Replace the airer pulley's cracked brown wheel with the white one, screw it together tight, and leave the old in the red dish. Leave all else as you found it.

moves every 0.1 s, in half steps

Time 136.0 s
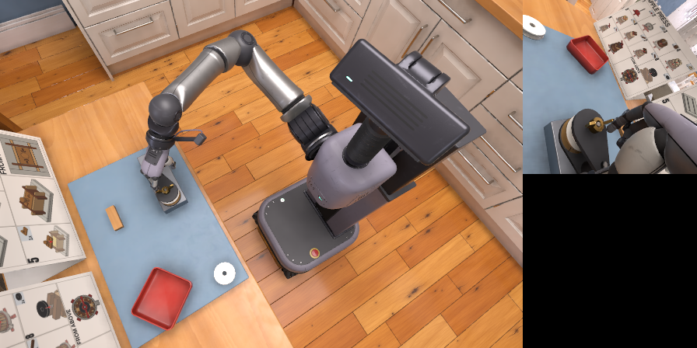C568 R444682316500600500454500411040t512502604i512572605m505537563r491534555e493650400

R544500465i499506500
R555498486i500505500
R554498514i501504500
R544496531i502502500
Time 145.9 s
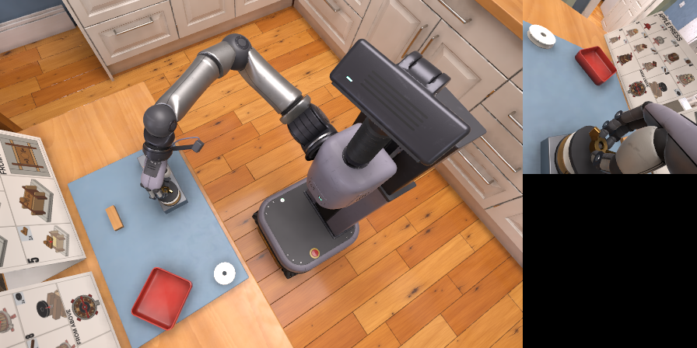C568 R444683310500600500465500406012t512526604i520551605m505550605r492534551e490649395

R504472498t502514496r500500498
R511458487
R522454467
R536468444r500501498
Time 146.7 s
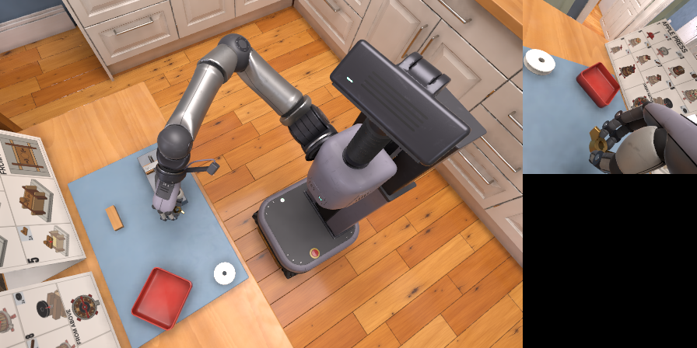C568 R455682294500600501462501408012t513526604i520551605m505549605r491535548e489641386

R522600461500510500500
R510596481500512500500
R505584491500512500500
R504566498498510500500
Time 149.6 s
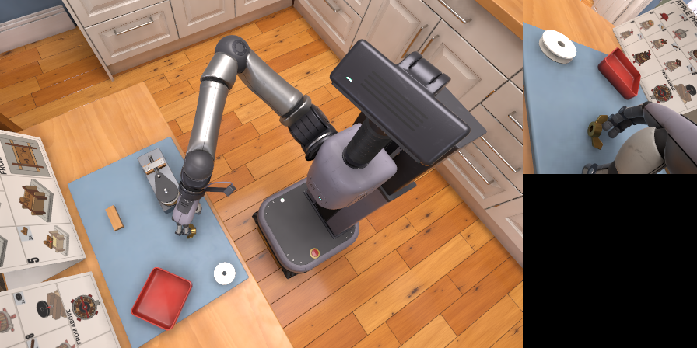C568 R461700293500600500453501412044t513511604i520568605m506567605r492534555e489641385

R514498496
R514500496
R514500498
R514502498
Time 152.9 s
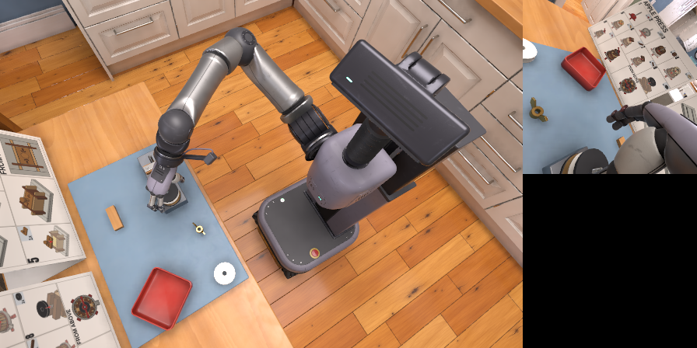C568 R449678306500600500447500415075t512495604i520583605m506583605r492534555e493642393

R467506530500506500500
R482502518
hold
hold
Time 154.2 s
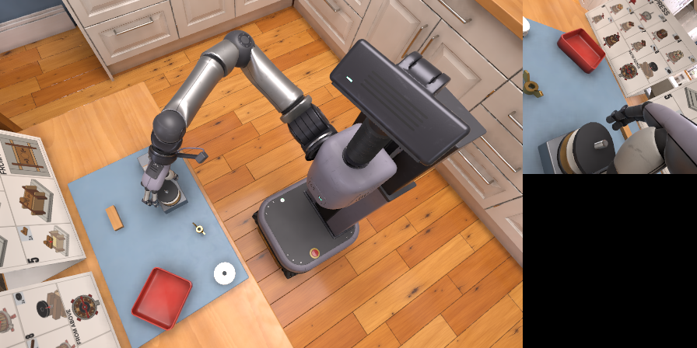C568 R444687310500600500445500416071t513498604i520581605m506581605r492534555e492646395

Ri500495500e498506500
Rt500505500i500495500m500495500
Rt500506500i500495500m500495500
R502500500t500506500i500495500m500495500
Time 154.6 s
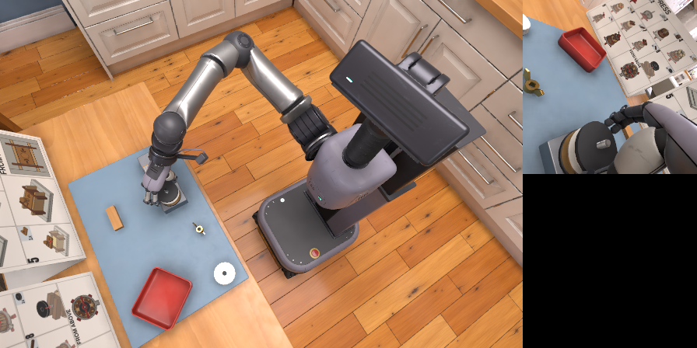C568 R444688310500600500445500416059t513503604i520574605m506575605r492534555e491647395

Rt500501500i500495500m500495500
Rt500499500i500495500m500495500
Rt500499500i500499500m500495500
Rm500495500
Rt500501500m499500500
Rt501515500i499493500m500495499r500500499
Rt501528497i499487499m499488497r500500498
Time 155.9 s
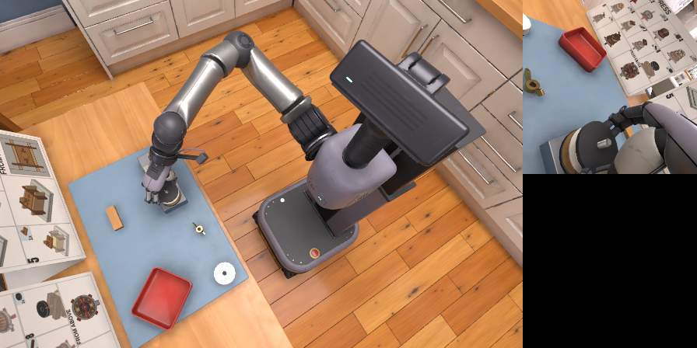C568 R444688310500600500445500416050t513506605i520570605m505568605r492534551e492647395

R500488498m500482495r500500498
R500472498
R497448494
R495424493r500501498
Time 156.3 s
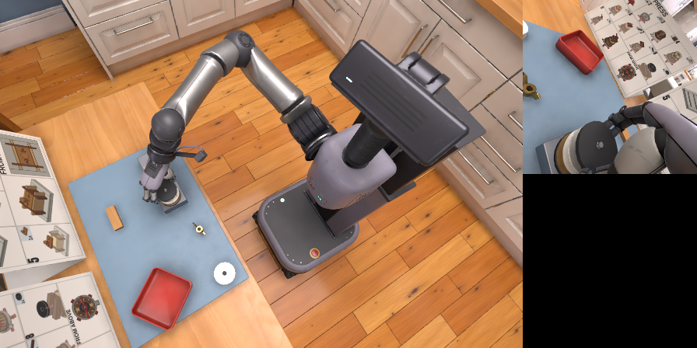C568 R443683310500600500445500416051t513506605i520570605m506568605r492534549e492646395

R472426481500502502500
R436448465502502502500
R402478451
R381494443502502504500t502536492r500501499e451494391
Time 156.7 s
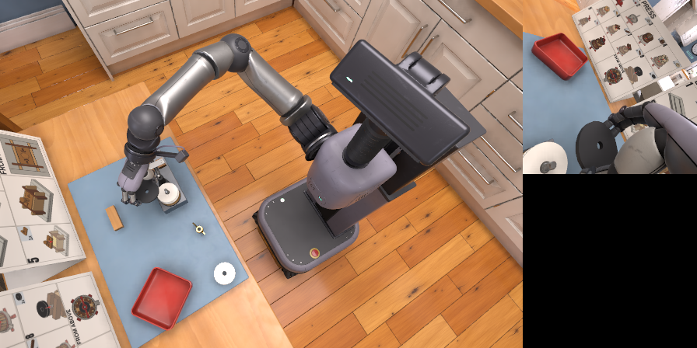C568 R432675304500600501444501417050t513506605i520570605m506568605r492535548e489641386

R379506441502502504500e449510385
R386514441503502506500
R403530447503502506500
R423544457503502506500
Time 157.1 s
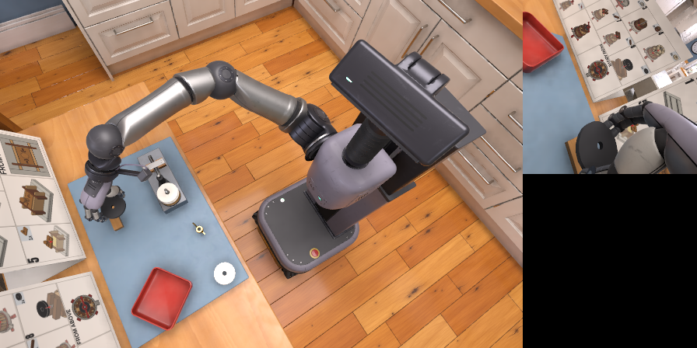C568 R414678295498600503444501417050t513506605i520570605m506568605r492536547e481643366

R446552472503504506500
R470550487
R487538495
hold
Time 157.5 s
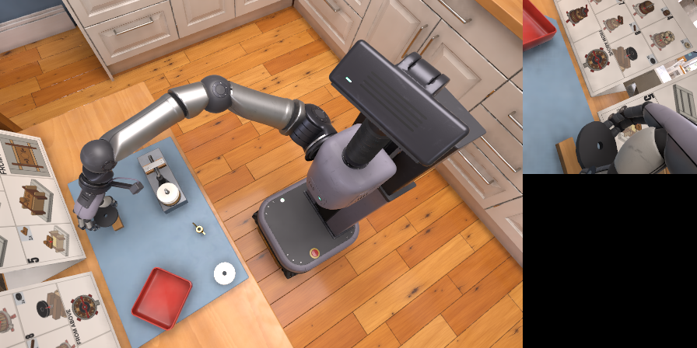C568 R408686293497600504442501418050t513506605i520570605m506568605r492536547e478647359

R502508500500500502500
hold
R504496500500500502500
hold
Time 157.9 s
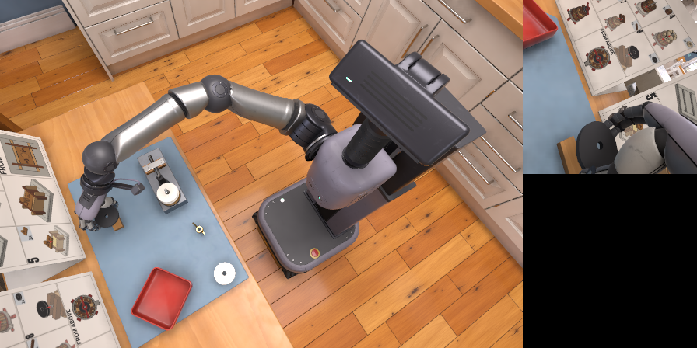C568 R408687293496600504442501418050t513506605i520570605m506568605r492536547e478647360

R502496500
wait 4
R504494500
hold
hold
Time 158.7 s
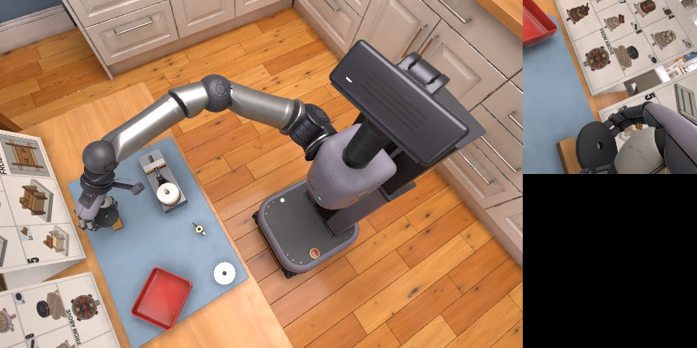C568 R408687293496600504442500418050t513506605i520570605m506568605r492536547e478647360

hold
hold
R500510500
R498526498498498498500
R496544498498496498500
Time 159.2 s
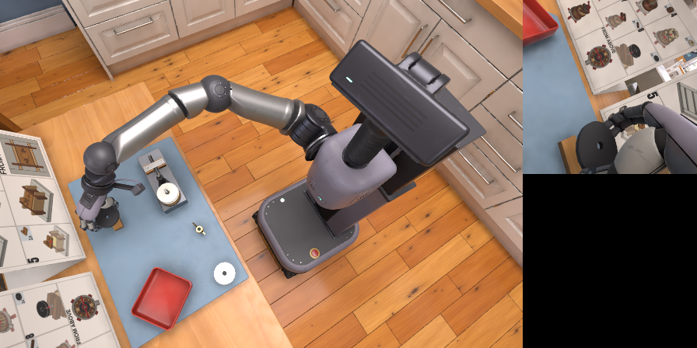C568 R408689293496600503443500418050t513506605i520570605m506568605r492536547e478648360

R496552498496496498500
R498554502496496498500
R500550502496496498500
R502542504
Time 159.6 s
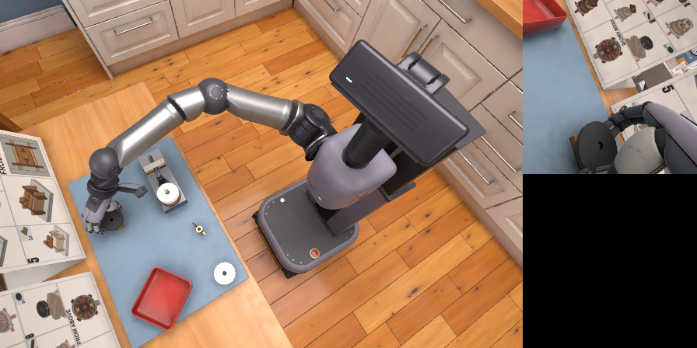C568 R407699293497600501445499417050t513506605i520570605m506568605r492536547e477652361

R502532502t500528495i499486498m499487497
R502520502t500510500i500495500m500495500
R502510500t500499500i500501500m500501500
Rt501498500i500502500m501502500
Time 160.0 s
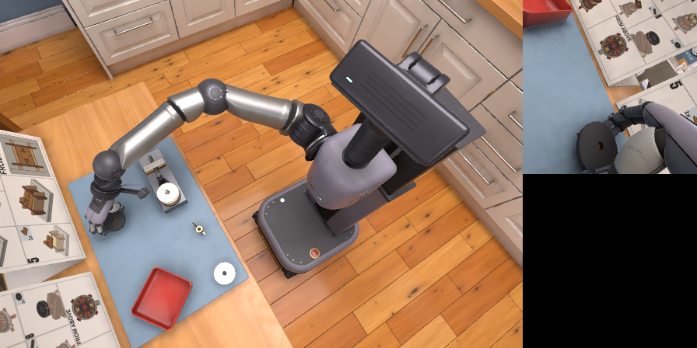C568 R407702293497600500445499416054t512504604i521571605m505569606r492536547e476654362

Rt501497500i499503500m500503500
Rt501496500i500504500m500504500
Rt500491500i499512500m500512500r500499504
Ri500510500
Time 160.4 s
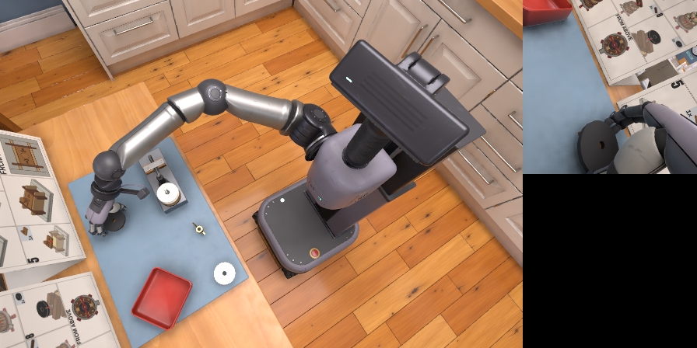C568 R407702293497600500445499416070t513497605i520580606m506578606r492535549e476654362

Rt500496500m500508500r500500505
Rr500499505
R502486500t500501500
R504470500r500499503e502498500
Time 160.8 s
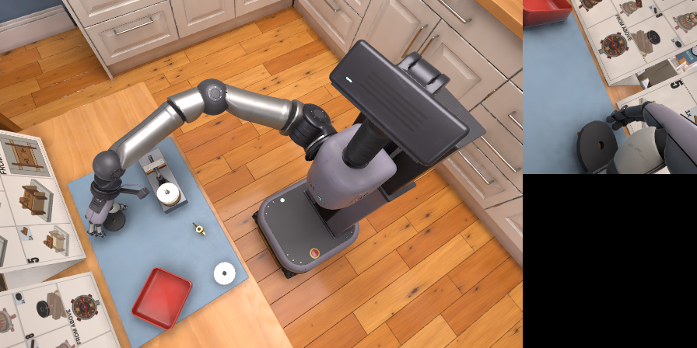C568 R407702293497600500445499416075t513495605i520583605m506583606r492534554e476654362

R504448500e504490498
R506430501t500501500i500499500m500499500e506482495
R510410503500506500500t500504501i500498501e512466497
R517398506500514500500t500501500i500499500m499500500
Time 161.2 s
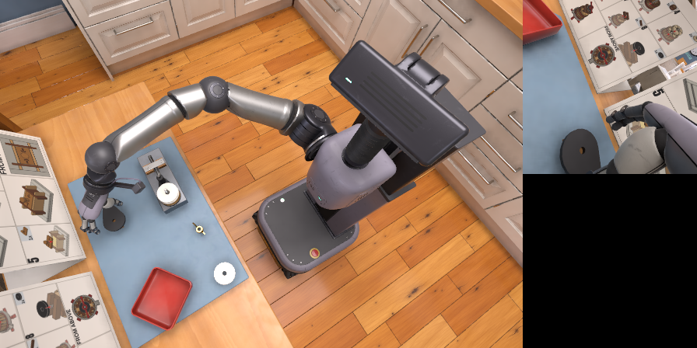C568 R407692294497600500445499417073t513496605i520582606m506582606r492534555e477651362

R540398516500522498500t500505501i499497500m500498500
R566408529500526498500t500512501i499494501m500494500r500500498
R593438542500528498500t500499500i500501500m500500499r500500499
R612470548500528498500m500502500r500500501e556452602
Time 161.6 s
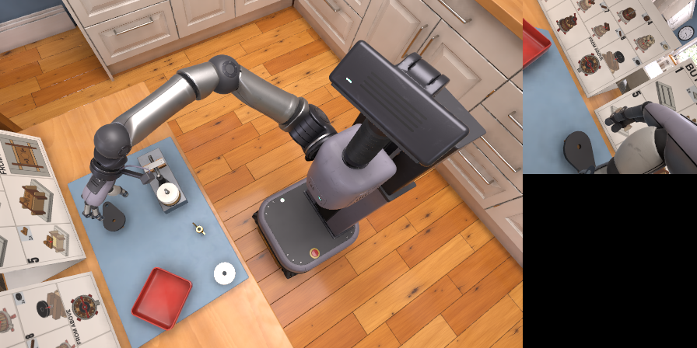C568 R416677297498600500434499425062t513504606i519578606m505578605r492534554e483641369

R619496551500528498500e556466602
R616506549500526498500r500500501e555478594
R602510545500526498500t500499499e549484577
R589512536500526498500e543490557
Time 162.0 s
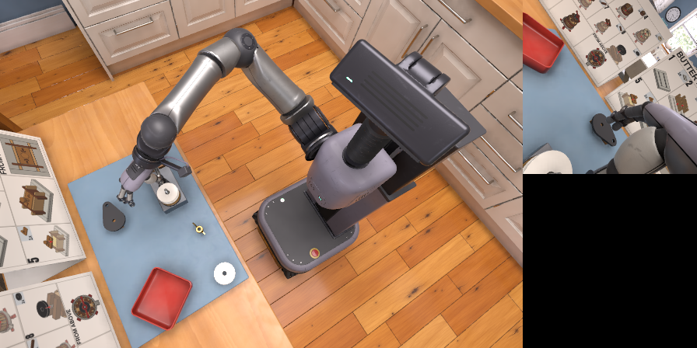C568 R435677306498600500423499436072t513497605i520582606m505582606r492534556e493636385

R570512528502524498500e533492541
R553508520502520498500e522500530
R534504512502514498500e510504519
hold
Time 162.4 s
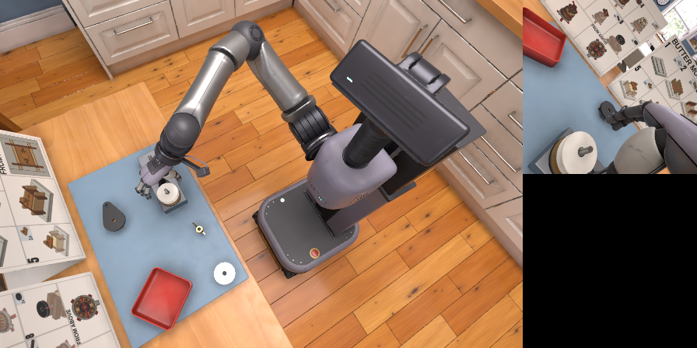C568 R445679310499600500415500447072t513497604i520582606m505582606r492534556e497635391

R506500501
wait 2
R502498500500500500500
hold
R502510500
R502524498
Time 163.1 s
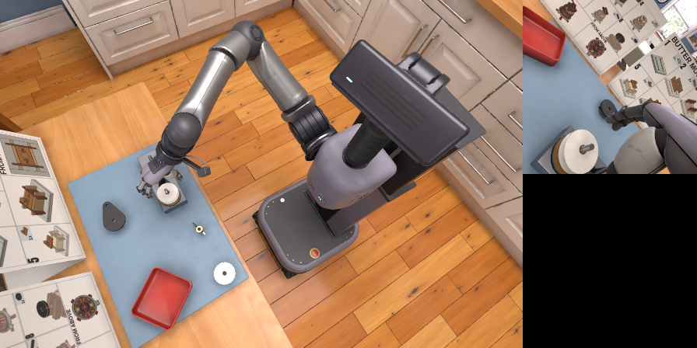C568 R445679311500600500415500448072t513497604i520582606m505582606r492534556e497636391

R500542498
R498552498
R498550498
R500544496t500503500m500499499
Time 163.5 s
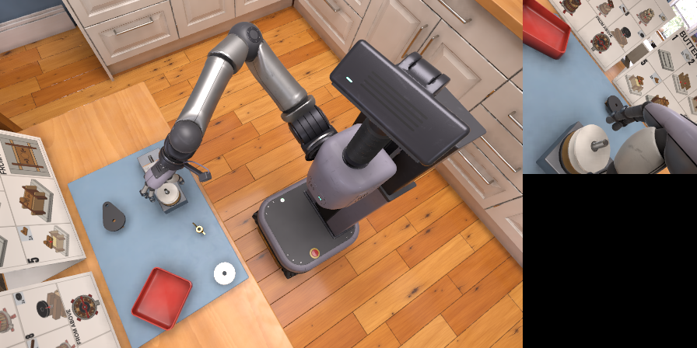C568 R445687311500600501415500448072t513497604i520582606m505582606r492534556e496637392

R500528496t500506500i500497499m500496499
Ri500497500m500495500
R500506498t499506500i500496499m500494500
Rt499506500i500495500m500495500
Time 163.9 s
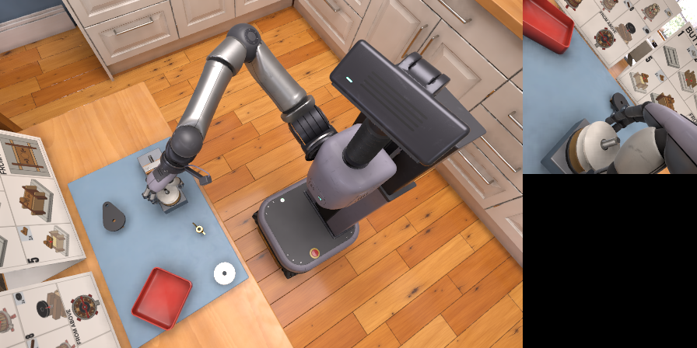C568 R445690310500600500415500448062t513503604i520578605m505577605r492534556e495638391

Rt500506500i500495500m500495500
Rt500505500i500494500m500495500
R502498498t500499500i500495500m500495500
Rt500499500i500495500m500495500
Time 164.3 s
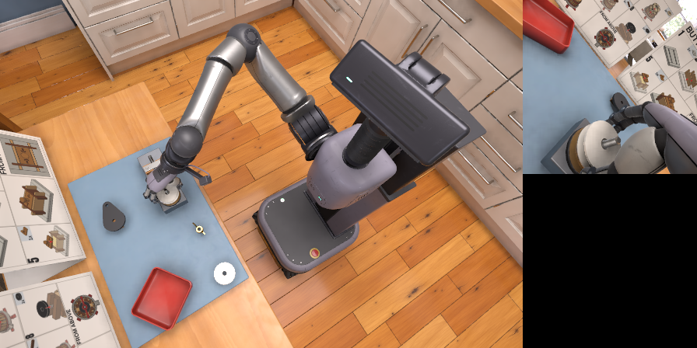C568 R445691310500600500415500448052t512507604i520572605m505571605r492534556e495638391

Rt500503500i500499500m500499500
Rt501512500i500497500m500498500r500500498
Rt501519498i499495500m500496499
Rt501519498i499492500m500493499r500500497
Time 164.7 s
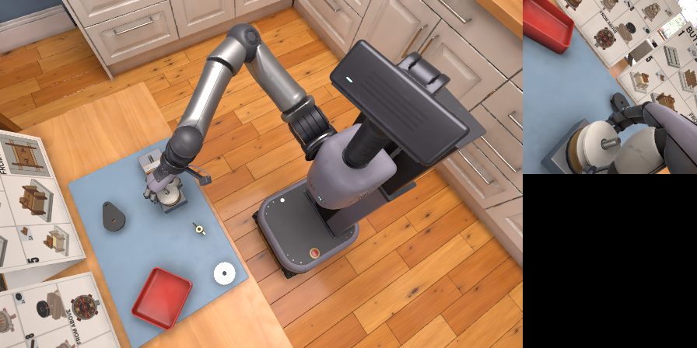C568 R445691310500600501415500448050t512508605i520571605m505570605r492534554e495638391

R502492498t501519497i499490499m500491498
R502476498r500500498
R502456498r500500498
R502434500r500500498e508492501
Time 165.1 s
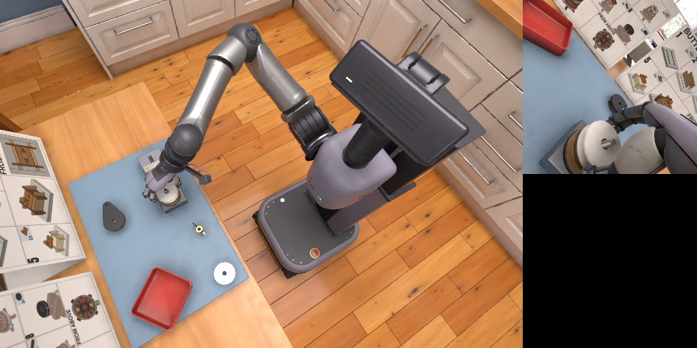C568 R445688310500600500415500448049t512509604i520570605m505570605r492534552e496637391

R497424492
R486432463t502518498r500500498
R474454429
R464486397
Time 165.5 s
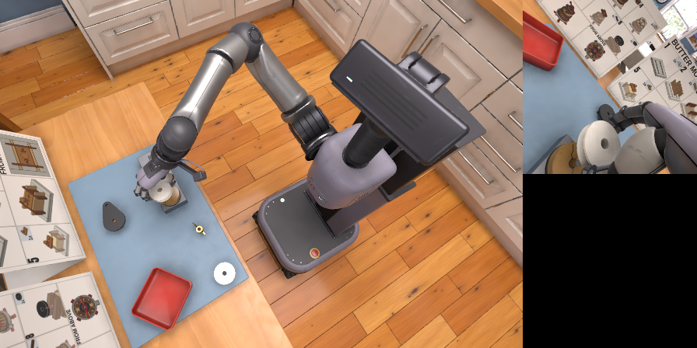C568 R443677306500600500415500448049t513509604i520570605m505570605r492534549e496633386

R459520386r500501498
R464554397
R473582419e463516420
R484598446e468524445
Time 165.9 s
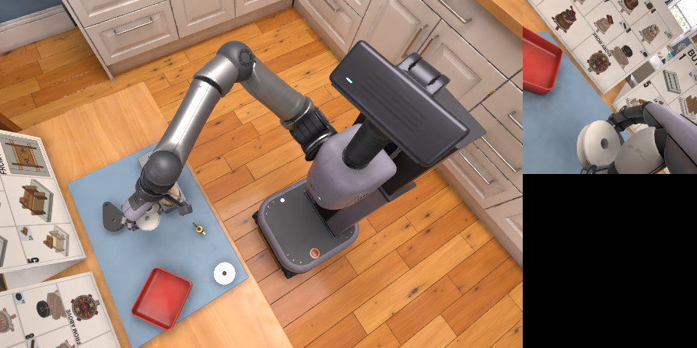C568 R436683289500600501415501448049t513509604i520570605m505570605r492535548e490631368

R492600469t501519498r500501499e472526465
R498588484
R501572492
R504552496
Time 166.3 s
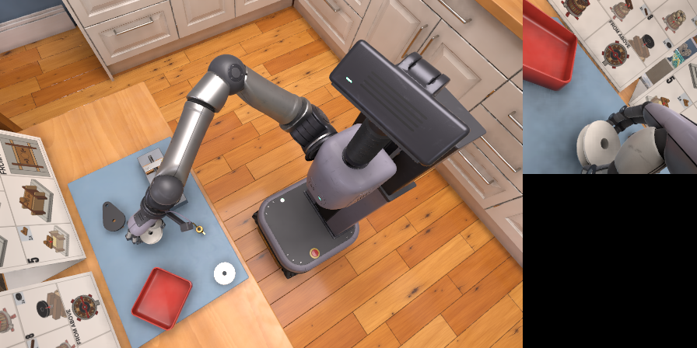C568 R435699285500600501415500448049t513509605i520571605m505570605r492536547e486635363

R504536498t500512499i500494500m500494500
R502520500t500503500i500499500m500499500
Rt500499500i500501500m500501500
Rt500498500i500502500m500502500
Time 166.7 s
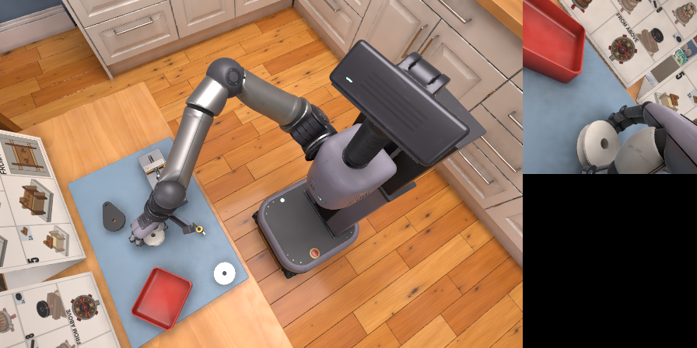C568 R435704284500600500415500448050t513508605i520571605m505570605r492536547e485636362

Rt500497500i500503500m500503500
Rt500494500i500505500m500505500r500500501
Rt500490500i500509500m500510500r500499504
Rm500510500r500498505
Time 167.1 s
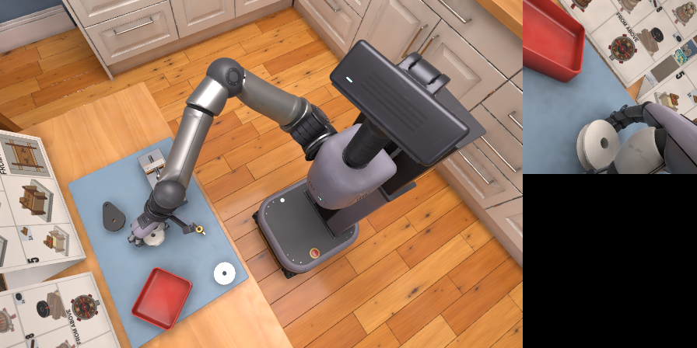C568 R435704284500600500415500448067t513499605i520579605m505578605r492535549e485636362

Rm500508500r500498506
Rt500498500i500502500m500506500r500499505
Rt500499500m500501500
hold
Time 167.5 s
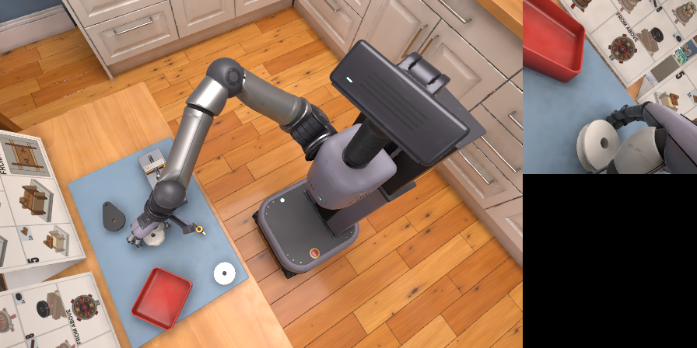C568 R435704285500600500415500448075t513496605i520583605m505584605r492533555e485636362

R502486500
R500470500m500499500r500500501
R500448500
R500430500t500501500i499499500m500498500
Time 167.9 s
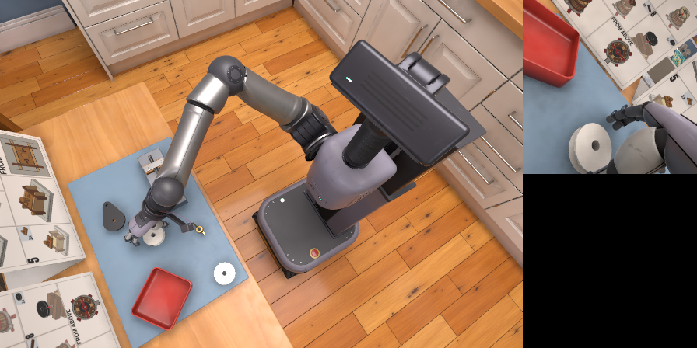C568 R435699285500600500415500448075t513496605i520583605m505583605r492533556e486635363

R504410504t500504500i499498500e514484517
R507396511t500501500i500499500e517482522
R516398532e523482542
R523410558e529484563
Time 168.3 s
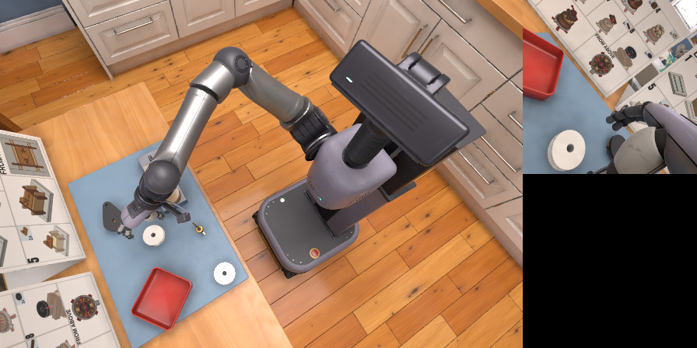C568 R436683288500600500415500448072t513497605i520581605m505582605r492533556e489632366

R533440581e532492583
R539472590e531504593
R536498586e526514590
R533508575e521522580
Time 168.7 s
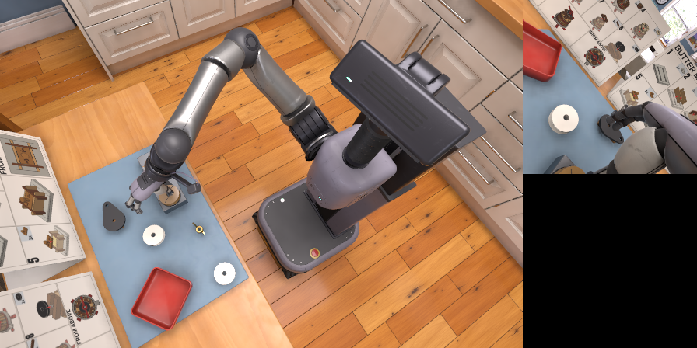C568 R441678302500600500415500448072t513497605i520581605m505582605r492533556e494632381

R525510560
R521508546
R515504528
R510502515
